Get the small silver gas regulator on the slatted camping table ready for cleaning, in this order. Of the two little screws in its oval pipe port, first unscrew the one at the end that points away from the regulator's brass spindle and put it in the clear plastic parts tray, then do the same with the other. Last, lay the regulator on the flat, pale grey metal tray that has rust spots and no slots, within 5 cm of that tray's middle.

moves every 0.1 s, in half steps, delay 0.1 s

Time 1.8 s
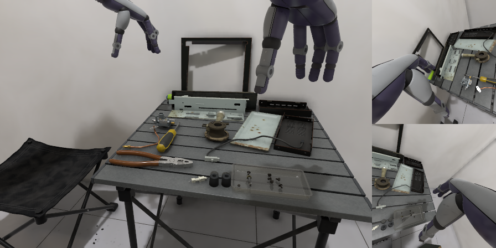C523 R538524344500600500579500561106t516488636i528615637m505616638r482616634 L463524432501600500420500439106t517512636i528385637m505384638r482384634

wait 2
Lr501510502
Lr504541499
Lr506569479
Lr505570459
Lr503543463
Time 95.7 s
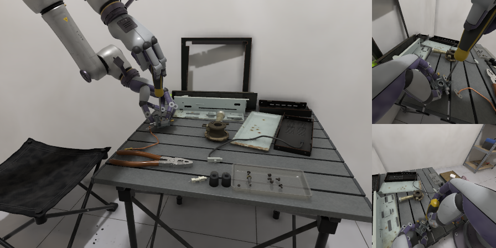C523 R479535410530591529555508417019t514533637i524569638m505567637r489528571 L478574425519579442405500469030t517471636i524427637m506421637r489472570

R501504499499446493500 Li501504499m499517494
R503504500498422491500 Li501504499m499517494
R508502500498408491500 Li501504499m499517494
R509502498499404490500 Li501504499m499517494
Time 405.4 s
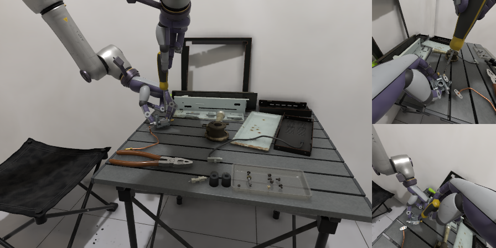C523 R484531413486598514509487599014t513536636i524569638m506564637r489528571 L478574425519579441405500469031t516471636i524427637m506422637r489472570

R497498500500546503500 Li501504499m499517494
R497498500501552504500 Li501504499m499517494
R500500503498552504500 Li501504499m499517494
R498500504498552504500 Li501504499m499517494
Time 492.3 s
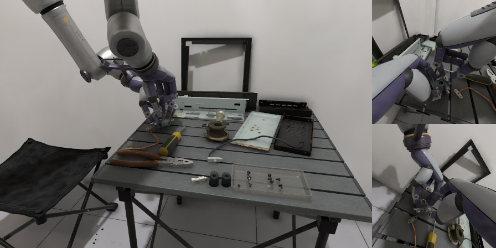C523 R482565415516599500532494594000t517537637i524566638m506536598r489531588 L478574425519579441405500469031t517471636i524426637m506422637r489472570

R501502501500478497500 Li501505499m499516494
R501504501500478497500 Li501505499m499516494
R501504501502482496500 Li501505499m499516494
R500506500500488497500 Li501505499m499516494
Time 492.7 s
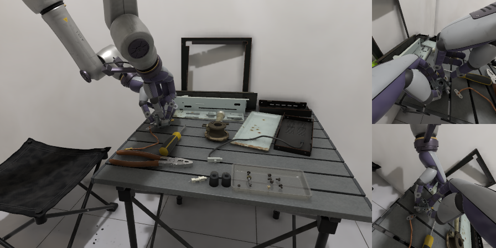C523 R482565415518598504516493598000t517537637i524566638m505536598r489531588 L478574425519579441405500469031t517471636i524426637m505422637r489472570

R500508500 Li501505499m499516494
R500508500 Li501505499m499516494
Li501505499m499516494
Li501505499m499516494
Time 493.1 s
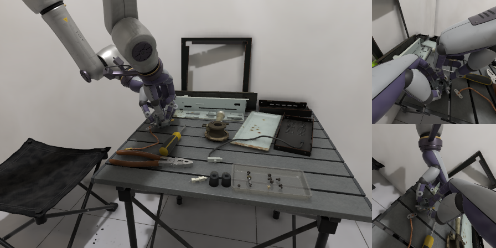C523 R482567415519598504513493599000t517537637i524566638m506536598r489531588 L478574425519579441405500469031t517471636i524426637m506422637r489472570

Li501505499m499516494
Li501505499m499516494
Li501505499m499516494
R500502500 Li501505499m499516494
R500504500 Li501505499m499516494
R500504500 Li501505499m499516494
R500506500 Li501505499m499516494
R500506500 Li501505499m499516494
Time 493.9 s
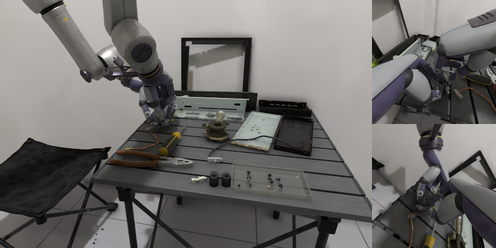C523 R482567415519598504513493599000t517537637i524566638m506536598r489531588 L478574425519579441405500469031t517471636i524426637m505422637r489472570

R500506500 Li501505499m499516494
R501504501 Li501504499m499516494
Li501505499m499516494
Li501505499m499516494
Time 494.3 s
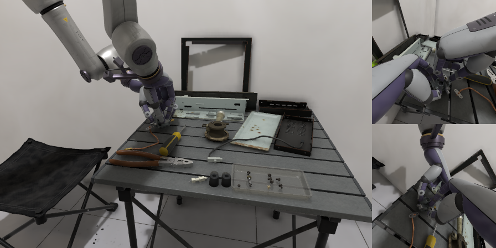C523 R482568415519598504513493599000t517537637i524566638m506536598r489531588 L478574425519579441405500469031t517471636i524426637m506422637r489472570

Li501505499m499516494
Li501505499m499516494
Li501505499m499516494
R500502500t499503500i499496500 Li501505499m499516494
Ri500496499m500500499 Li501505499m499516494
Rt500507498i499492497m500499496r500499496 Li501505499m499516494
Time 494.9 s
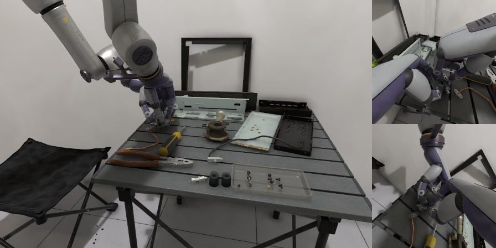C523 R482568415519598504513493599000t517537637i524564639m506536599r489531588 L478574425519579441405500469031t517471636i524426637m506422637r489472570

Rt500510497i499490496m500498495r500498495 Li501505499m499516494
Rm500498495 Li501504499m499516494
Rt500504499i500497500m500498495r500499495 Li501504499m499516494
Rt500503499m500498495r500499495 Li501504499m499516494
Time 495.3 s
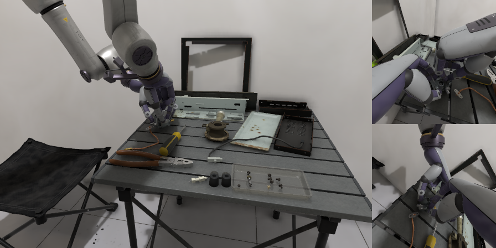C523 R482569415519598504513493599000t518543635i523556636m506536596r489529583 L478574425519579441405500469031t517471636i524426637m505422637r489472570

Rt500504499i500499500m500498495r500499495 Li501505499m499516494
Rt500506499i500497499m500498495r500499495 Li501505499m499516494
Rm500499496 Li501505499m499516494
Rt499502500i500501500m500499499r500500501 Li501505499m499516494
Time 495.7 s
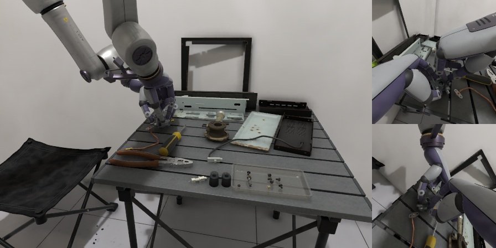C523 R482568415519598504513493599000t518543636i523556636m506535593r489528577 L478574425519579442405500469031t517471636i524426637m506422637r489472570

Rt499497500i501506501m500500503r500502508 Li501505499m499516494
Rt499493501i501510502m500501506r500502510 Li501505499m499516494
Rt499493501i501510502r500502509 Li501505499m499516494
Rt498494501i500505501m500502504 Li501504499m499516494
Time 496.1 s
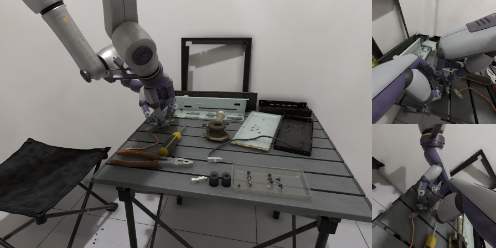C523 R482569415519598504513493599000t518540636i523563638m505535595r489530584 L478574425519579442405500469031t517471636i524426637m506422637r489472570

Rr500501503 Li501504499m499516494
Rt499499500 Li501504499m499516494
Rt500501500m500500501 Li501505499m499516494
Ri500502501 Li501505499m499516494
Li501505499m499516494
R500500500 Li501505499m499516494
R500498500 Li501505499m499516494
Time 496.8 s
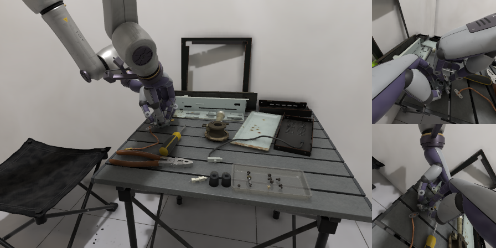C523 R482569415519598504513493599000t517536637i524565638m505537599r489531588 L478574425519579442405500469031t517471636i524426637m506422637r489472570

R500494500 Li501505499m499516494
R500490500 Li501505499m499516494
R501486499i500499500 Li501505499m499516494
R503480497 Li501505499m499516494
